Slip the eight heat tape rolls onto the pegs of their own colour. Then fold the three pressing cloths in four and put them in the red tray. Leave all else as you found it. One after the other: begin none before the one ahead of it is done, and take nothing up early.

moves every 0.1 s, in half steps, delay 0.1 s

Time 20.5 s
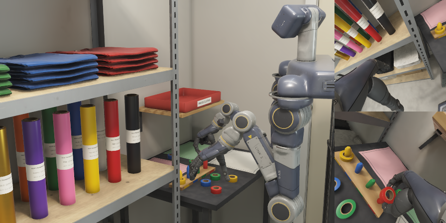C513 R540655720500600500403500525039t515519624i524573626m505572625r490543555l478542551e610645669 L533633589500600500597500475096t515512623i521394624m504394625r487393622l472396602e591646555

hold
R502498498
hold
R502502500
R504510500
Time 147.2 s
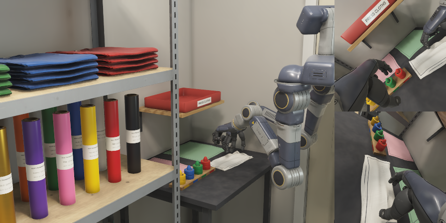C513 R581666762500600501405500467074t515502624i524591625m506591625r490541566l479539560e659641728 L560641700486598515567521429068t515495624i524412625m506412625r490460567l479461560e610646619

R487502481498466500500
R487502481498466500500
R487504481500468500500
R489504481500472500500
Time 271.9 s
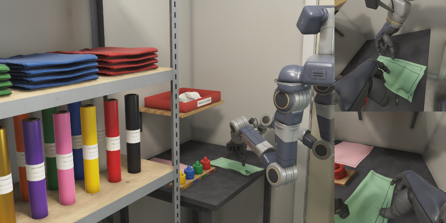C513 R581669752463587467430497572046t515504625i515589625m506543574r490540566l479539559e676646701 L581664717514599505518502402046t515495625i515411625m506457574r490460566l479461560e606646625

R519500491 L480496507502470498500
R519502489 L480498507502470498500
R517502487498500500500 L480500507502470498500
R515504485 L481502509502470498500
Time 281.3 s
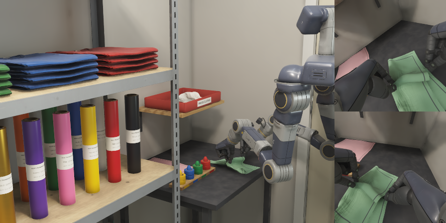C513 R590668746465587464431502572000t515540626i517547624m506545563r490543556l478542551e682645696 L568668726512598513570501429000t516465625i517451625m506455562r490457556l478458551e603645631

Rm500499506r500498505l501498504 L502500500
Rm500499508r500498507l501498506
Rt502522491i503482492m500499505r500499504l500499504
Rt503529487i505473487m500501500r501500500l500501500
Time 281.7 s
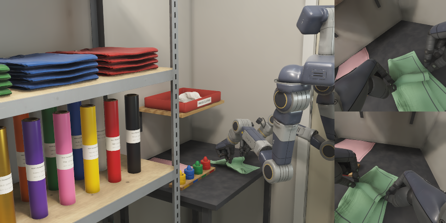C513 R590669746465587464431502572000t515541625i517551625m506544570r490541562l479539557e682645696 L568668727512598513570501429000t516465625i517451625m506455562r490457556l478458551e603645631

Rt503531485i505471485m500500497r500501497l501501498
Rt504530486i506473486m500500497l501501498
Rt502504499i500499500l500500499
Rt502502500i499502501m500500502r500499502l500499502
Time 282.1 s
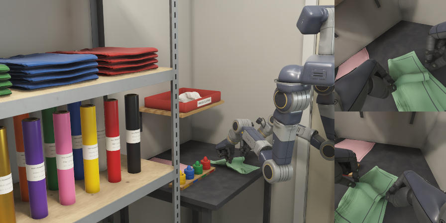C513 R590669746465587464431502572000t513541625i517550625m506544567r490542560l479540554e682645696 L568668727512598513570501429000t516465625i517451625m506455562r490457556l478458551e603645631

Rt503518493i503485494m500500503r500499503
Rt504527488i505475488m500500501r500500501l501500500
Rt502515494i502487495m500500499r500501499
Rt503512496i502491496m500500499r500500499
Rt504518493i503485493
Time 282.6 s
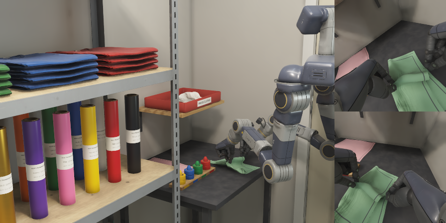C513 R590669746465587464431502572000t512542625i517550625m506544568r490542561l479540555e682645696 L568668727512598513570501429000t516465625i517451625m506455562r490457556l478458551e603645631

Rt506531485i506471484m500500499r500500499l500500499
Rt507536481i507466480m500500497r500501498l500501498
R502492496500498500500r500501497 L502492498
R500484496t509531484i506471483m500500497l500501498 L502484498
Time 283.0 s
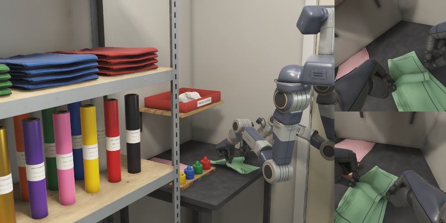C513 R590668746465587464430502572000t509546623i518546624m506544566r490542559l479541554e681645696 L568668726512598513570501429000t516465625i517451625m506455562r490457556l478458551e603645631

R498474498t506491504i497514506m500500499r500500499l500500499 L502474498500498500500
R498466500500498500500i497515506m500499503r500499503l500499503 L502470498
R498464500m500499504 L500466498500498500500
R500464502500498500500m500499505r500499505l501499504 L500462498
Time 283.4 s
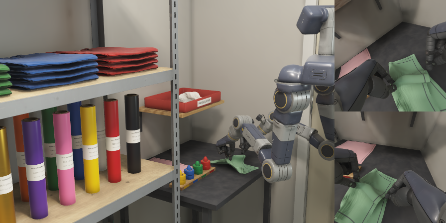C513 R589663746466587463429502571000t507549622i518542623m506544567r490541560l478540554e679646698 L568662726512598513571500429000t516465625i517451625m506455562r490457556l478458551e602645633

R500462502500498500500m500499505r500499504l501499503 L500460498500498500500
R500464500500498500500m500500504r500499503l500499503 L502462498500498500500
R500464500500498500500m500500503r500500502l500500502 L502464500500498500500
R502464500500498500500m500500502 L504464500500498500500
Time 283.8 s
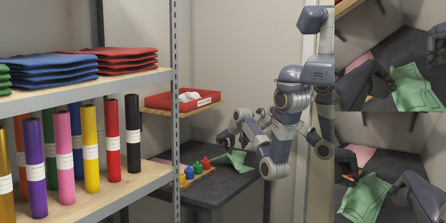C513 R589655747466587463428502570000t507548622i518543623m506544572r490540564l479539558e676646701 L568654726512598513572501430000t516465625i517451625m506455562r490457556l478458551e600644637

R502462500500498500500r500500501 L504464498500498500500
R500462500m500500501 L504464498
R500466500500498500500 L502466498500498500500
R500474500 L500470498
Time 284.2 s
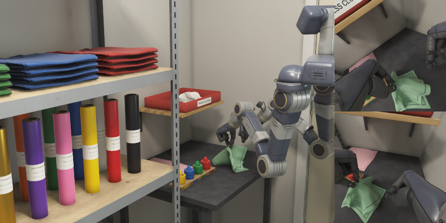C513 R589647747467587463428502569000t507548622i518543623m506543574r490540565l479539559e672646705 L568646726511598513573501431000t516465625i517451625m506455562r490457556l478458551e599642641

R498480498500498500500 L500476498
R498482498 L500482498
R498488498500498500500 L500490498
hold
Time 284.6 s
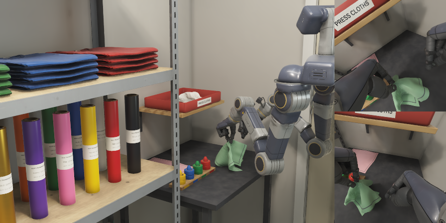C513 R589643747467587462427502568000t507548622i518543623m506543574r490540566l479539559e669646707 L568642726511598513573501432000t516465625i517451625m506455562r490457556l478458551e598642643

L500498498
R502498498
hold
hold
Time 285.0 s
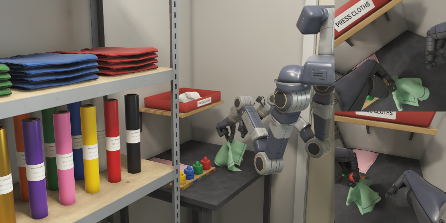C513 R589643747468587462427502568000t507548622i518543623m506543574r490540566l479539559e669646707 L568642726512598513573501432000t516465625i517451625m506455562r490457556l478458551e598641643

hold
hold
L502498498500498500500
hold
hold
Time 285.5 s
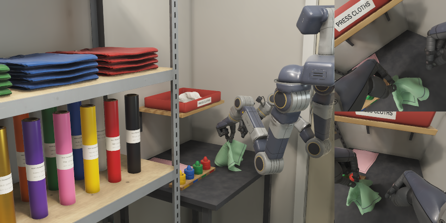C513 R589643747468587462427502568000t507548622i518543623m506543574r490540566l479539559e669646707 L568642726511598513574500432000t516465625i517451625m506455562r490457556l478458551e598641643

hold
hold
hold
hold
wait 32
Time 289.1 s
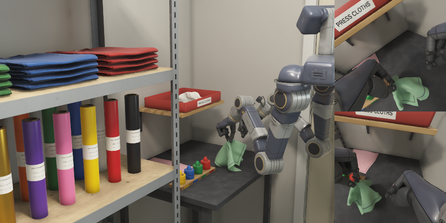C513 R589643747468587462427502568000t507548622i518543623m506543574r490540566l479539559e669646707 L568642726511598513574500432000t516465625i517451625m506455562r490457556l478458551e598641643

hold
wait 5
R495502514504494498500t508494503 L504492498
R488506531510488495500t508487503i498516504 L506484500
R481506545514484493500t506475503i497527504 L510476501498500502500
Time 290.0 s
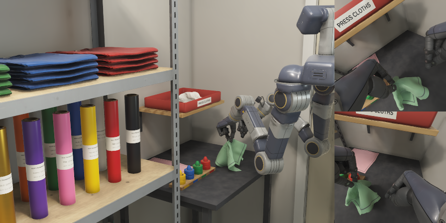C513 R587644750471588463424501565000t507547622i518543623m506543574r490540566l479539559e667646710 L569640726511598513574501432000t516465625i517451625m506455562r490457556l478458551e597641644

R477504553517480491500t505470503i497533504 L512472501
R475506554519476491500t505475501i498527500 L510470501498500502500
R477510546518474493500t503487499 L510470501
R480516531516474495500e482488535 L512470503496500500500
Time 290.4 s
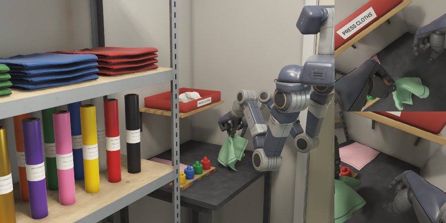C513 R583646762483594471414500550029t514516625i515577626m506543574r490540566l479539559e658643720 L571634727510599512574501433000t516465625i517451625m506455562r490457556l478458551e596639649

R485518519516474497500 L516472505
R487520515516474497500 L523478511498500502500
R487520513516472497500 L527484512496500504500
R487520513514472497500 L527490514
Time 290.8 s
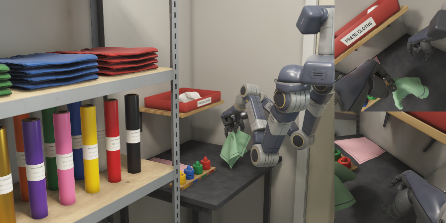C513 R580651767491597479405498531032t515514624i515579626m506543574r490540566l479539559e656641725 L575630729508599509574500433000t516465625i517451625m506455562r490457556l478458551e595636654

R485520515514472499500 L525494516498502502500
R485520515514472499500 L525496518498502502500
R485518513516474497500 L525496518498500502500
R485518511516474497500 L529496516498500502500
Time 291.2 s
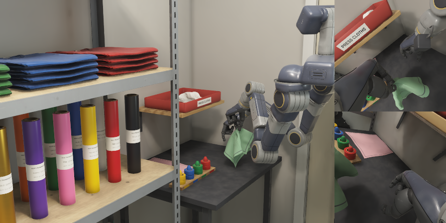C513 R576655771496599488401498510032t515514624i515579626m506543574r490540566l479539559e654639729 L581629734507600507573500432000t516465625i517451625m506455562r490457556l478458551e596634658

R487520511514472499500 L529496514498500502500
R489518511512474499500 L525496513498500502500
R489514511512480497500 L521496509
R491510509510484499500 L516496507498500502500
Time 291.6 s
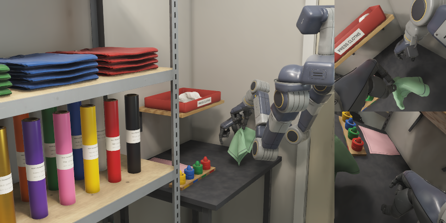C513 R574659774500600497400499491032t515514624i515579626m506543574r490540566l479539559e651637733 L586628737505600506573500432000t516465625i517451625m506455562r490457556l478458551e598633661

R494506504506488500500 L512496505
R498502500504494500500 L508498504
hold
hold
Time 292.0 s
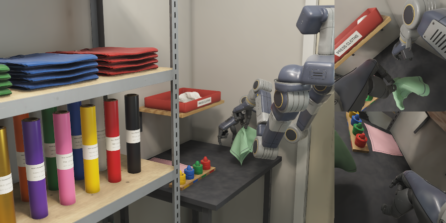C513 R573661775500600500401500486032t515514624i515579626m506543574r490540566l479539559e651636733 L588628738505600505574500432000t516465625i517451625m506455562r490457556l478458551e598632662

R500498498
hold
hold
hold
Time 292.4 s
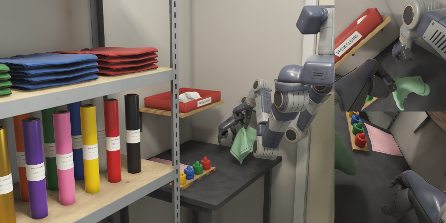C513 R573661775500600500401500486032t515514624i515579626m506543574r490540566l479539559e651636734 L588628738505600505574500432000t516465625i517451625m506455562r490457556l478458551e598632662

hold
hold
hold
hold
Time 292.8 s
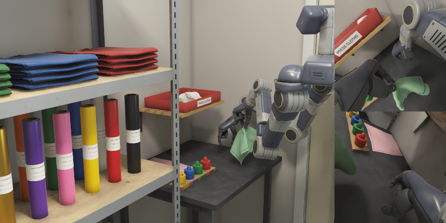C513 R573661775500600500401500486032t515514624i515579626m506543574r490540566l479539559e651636734 L588628738505600505574500432000t516465625i517451625m506455562r490457556l478458551e598632662

hold
hold
hold
hold
hold
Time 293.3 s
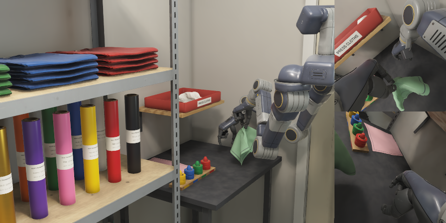C513 R573661775500600500401500486032t515514624i515579626m506543574r490540566l479539559e651636734 L588628738505600505574500432000t516465625i517451625m506455562r490457556l478458551e598632662

hold
hold
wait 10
L500508494
L497520490
